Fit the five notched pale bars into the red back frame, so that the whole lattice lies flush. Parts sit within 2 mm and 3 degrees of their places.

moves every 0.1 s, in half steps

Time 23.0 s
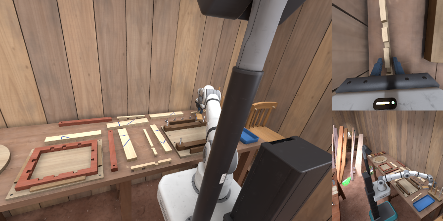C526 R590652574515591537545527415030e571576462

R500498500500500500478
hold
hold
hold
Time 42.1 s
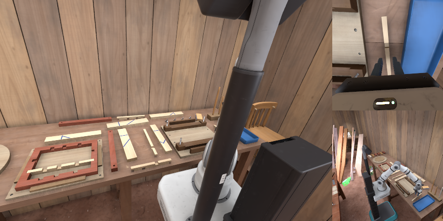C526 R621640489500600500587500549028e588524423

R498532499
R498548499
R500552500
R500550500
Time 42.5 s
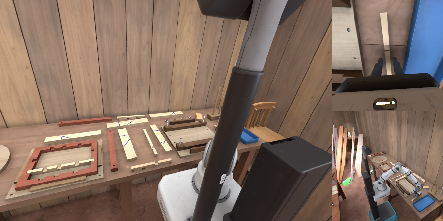C526 R621648489500600500587500549028e590528427

R500544500
R500528500
R500512500
hold
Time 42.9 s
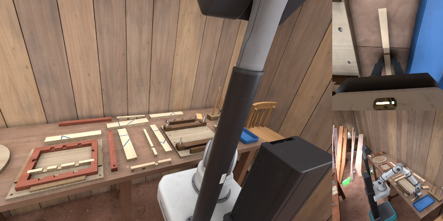C526 R621655489500600500587500549028e591531430

R498498499500500500480
hold
R500500500
hold
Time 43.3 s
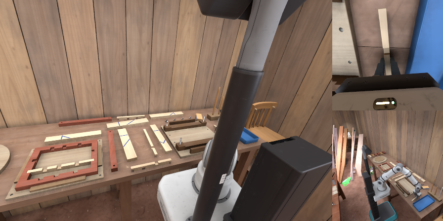C526 R621655489500600500587500549016e591531430

hold
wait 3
R501480498
R501454498
R500420500
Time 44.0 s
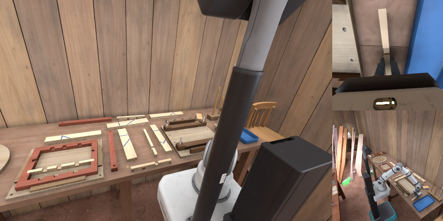C526 R621650489500600500587500549015e590528427

R498398499
R485386494500502500500
R465390485
R427428472
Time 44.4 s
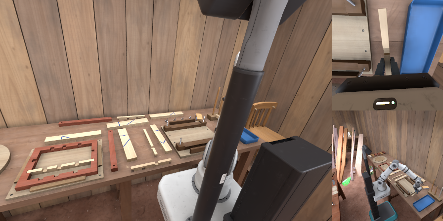C526 R617628487500600501588499548015e584518416

R393470458
R379494452500502500500
R375496449
R375498449499502502500
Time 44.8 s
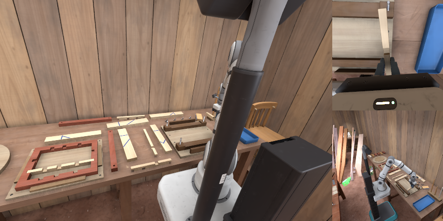C526 R593623477501600501588499547015e571510405

R375498449499502502500
R375498449
R375498449499502502500
R375500449
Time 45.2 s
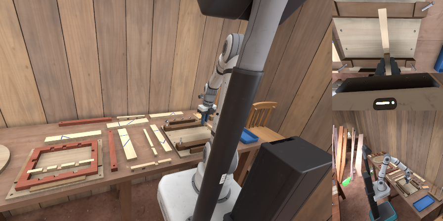C526 R567623466501600501589499546015e561505394

R375500451499502502500
R375500451499502502500
R375500451499502502500
R375502451499502502500
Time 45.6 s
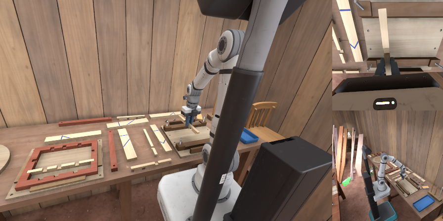C526 R540623455501600501590499545015e555503387

R373504450499502502500
R373506450499502502500
R375506451
R375506451499502502500
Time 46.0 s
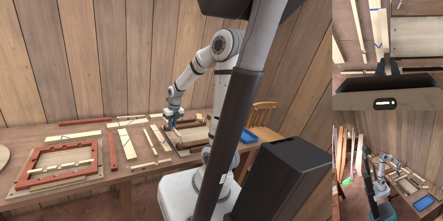C526 R517624446501600501590499543015e548503384

R373508450
R373510450499502502500
R372510452
R373512450499502502500
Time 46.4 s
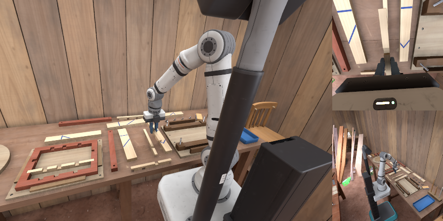C526 R491625435501600501591499542015e538505386

R373514450
R373514450499502502500
R372514452
R372516452499502502500
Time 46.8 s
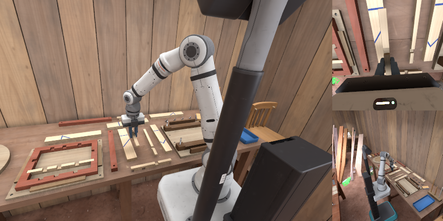C526 R461628423501600501591499541015e523510387

R375518451
R373518450499502502500
R373518450499504502500
R372518452
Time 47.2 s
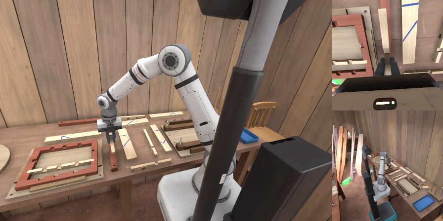C526 R434631412501600501592499539015e505519385

R374518453
R377518451499502502500
R384518453
R404526463
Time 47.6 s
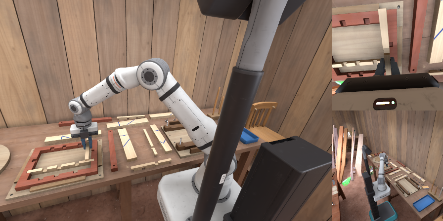C526 R409635401501600500592499538015e489532382

R431536473
R462542487
R485542495
R496526499
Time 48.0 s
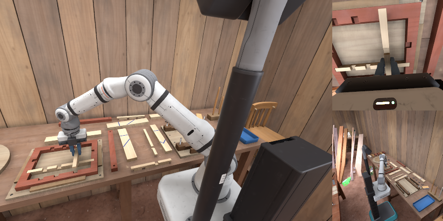C526 R400642397500600500592500538015e480542381

R500510500
hold
hold
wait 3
R500502500
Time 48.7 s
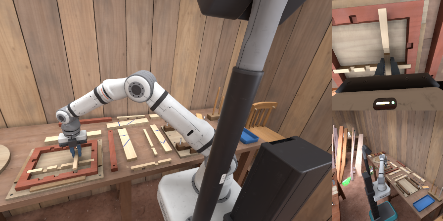C526 R399644397500600500592500538015e480542381

R499506502498502499500
R499510502
R499510502
R500510500
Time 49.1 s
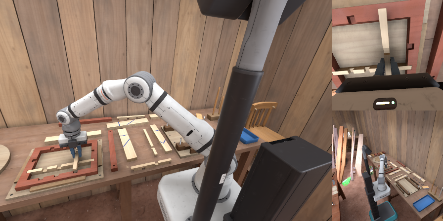C526 R399646398500600499593500537015e479543382

R501510498
R501510498
R500510500
R500510500
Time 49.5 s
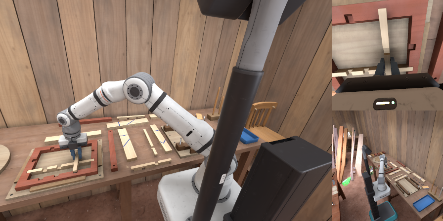C526 R399648398500600499593500537015e479544382

R500510500499500502500
R500508500
R500508500
R500510500
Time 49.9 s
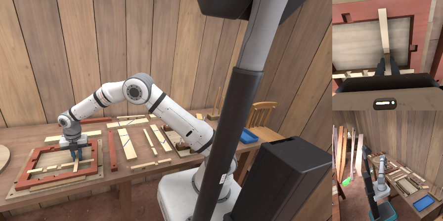C526 R399650398499600499593501537015e478545382

R500510500
R500508500
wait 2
R500500500
hold
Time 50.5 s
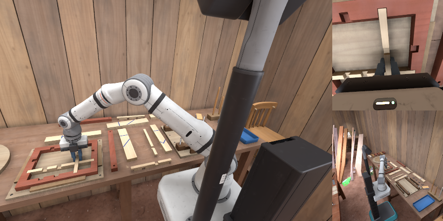C526 R399651398500600499593501537015e478546382

hold
hold
R500500500500500500514
R500500500500500500513
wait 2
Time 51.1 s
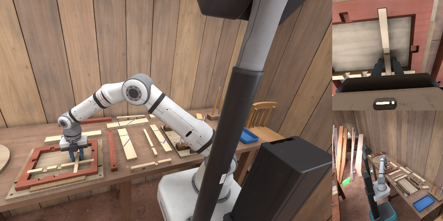C526 R399652398500600499593501537028e478546382

R500494500
R500478500
R506456500500502500500
R518434501500508500500
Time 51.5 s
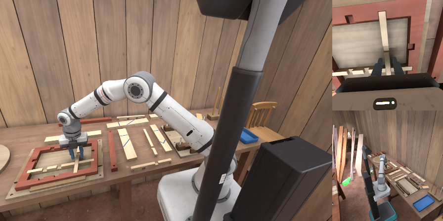C526 R400645398500600499593501536028e479543382

R541430502500520500500
R577448500500540500500
R609472499501554498500
R623484501501560498500
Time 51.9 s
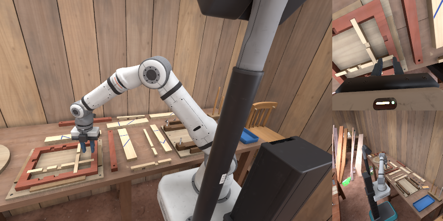C526 R418636398500600499600501506028e492529381

R625488501501560498500
R623490501501560498500
R623492501501560498500
R625494501500562500500
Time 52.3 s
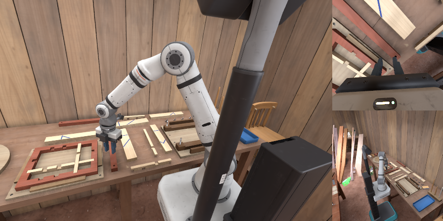C526 R444634398499600500593500462028e509516380

R625498501500562500500
R623500501501560498500
R621502500501560498500
R621502500501560498500
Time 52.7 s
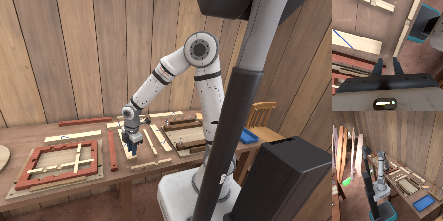C526 R470634399499600500566501425028e527507378

R616504501501556498500
R600506500501550498500
R575512499501538498500
R542524500500520500500
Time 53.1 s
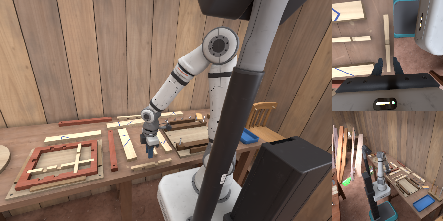C526 R488636399500600500540500409028e540503375

R516528501500508500500
R504516501
hold
hold
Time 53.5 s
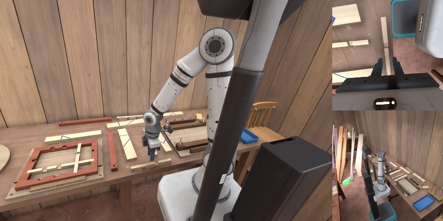C526 R491640399500600500537500407028e538504376

hold
hold
R498500499
hold
hold
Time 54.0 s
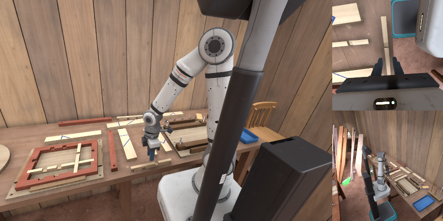C526 R490640399500600500537500407028e538504376

hold
R499520502500500500493
R498540506
R498552506
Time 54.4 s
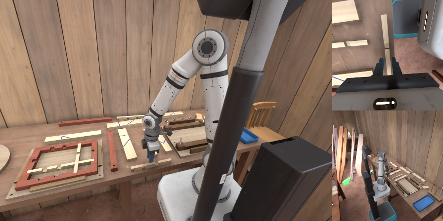C526 R490645400500600500537500407021e533505379

R501552502
R502546501
R500538500
R500524500
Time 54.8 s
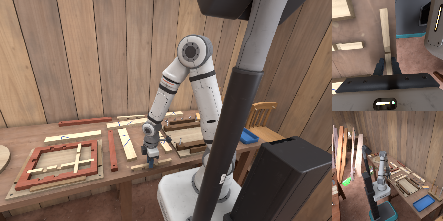C526 R490654400500600500537500407021e523510384

hold
hold
R500498500498500499487
hold
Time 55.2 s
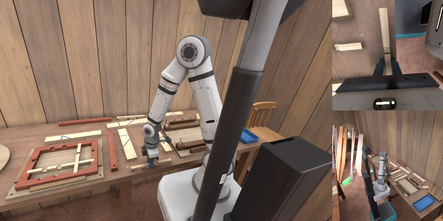C526 R490655400500600500537500407021e522510384

hold
hold
hold
hold
R500480500
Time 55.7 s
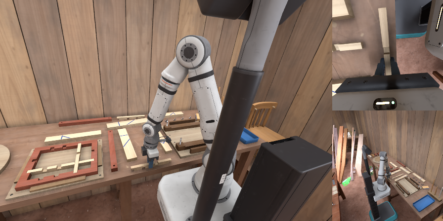C526 R490655400500600499537499407015e522510385

R498456499
R486430498502494501500
R465420498501484498500
R424440494501468498500
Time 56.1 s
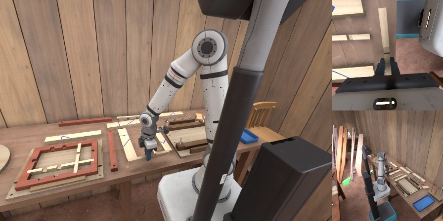C526 R485640400500600500545500411015e533505378

R388470492500454500500
R369488491498448499500
R367490490498446499500
R370490489499444502500
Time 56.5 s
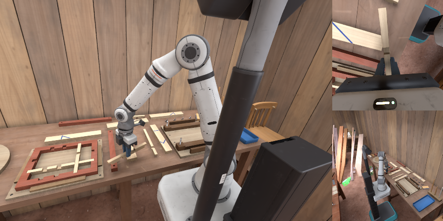C526 R461637398501600500572499430015e520510378

R368492488499444502500
R368494488499446502500
R367496490499446502500
R369498491499446502500
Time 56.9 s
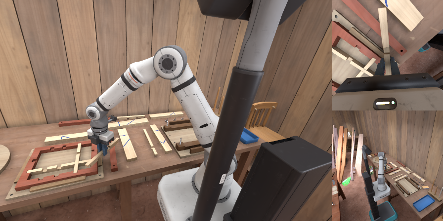C526 R430635394501600500595499470015e504519379

R367500490499444502500
R367502490499444502500
R370504489499446502500
R374504490499448502500
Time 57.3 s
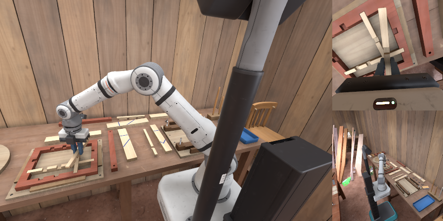C526 R402635392501600500600499510015e486534378

R380506490499450502500
R402516492500460500500
R428528496500470500500
R461538499499484502500
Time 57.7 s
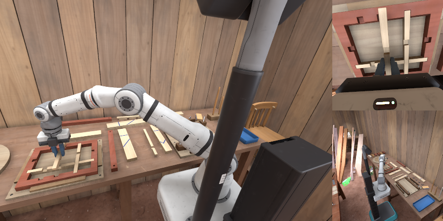C526 R383640390501600500593499537015e472554378

R485538500499494502500
R498524499
hold
hold
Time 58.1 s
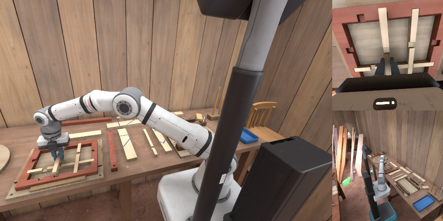C526 R382644390500600500593500538015e470558378

hold
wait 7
R502502501
R502506501
R502508501
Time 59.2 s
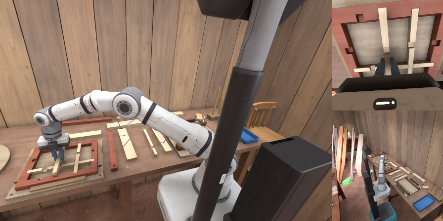C526 R383645390500600500593500537015e470558378

R502510501501500502500
R502510501
R502508501
R500510500
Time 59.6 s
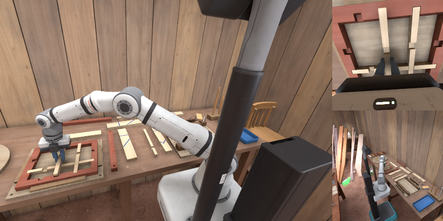C526 R383647390499600500593501537015e470557378

R500510500
R500510500
R500510500
R500510500
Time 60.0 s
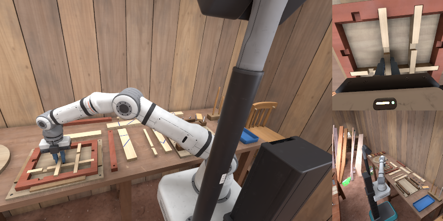C526 R383649391499600500593501538015e470558378

R500512500
R502514501
R502512501
R502506501
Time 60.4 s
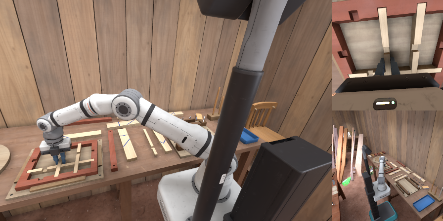C526 R383651391499600500593501537015e469560378

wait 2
R502504501501500498515
R502504501501500498513
hold
R500500500
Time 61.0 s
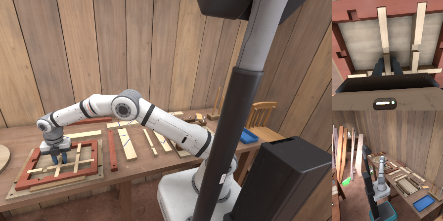C526 R383652391500600501593500537028e469560378

hold
hold
R500488500
R500468500
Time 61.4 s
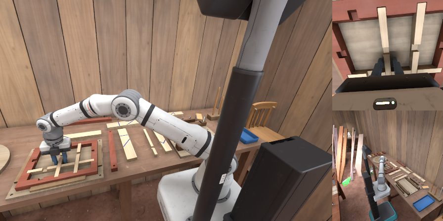C526 R383651391500600501593500537028e469560378

R511444505
R529426515
R557430533
R589458553
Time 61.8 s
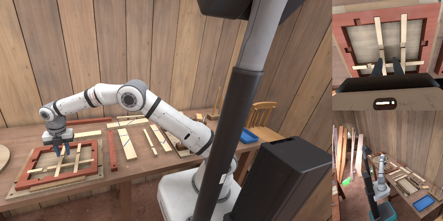C526 R389638394499600501593500538028e476548380

R610482566498500499500
R616490567
R616490566
R616492566
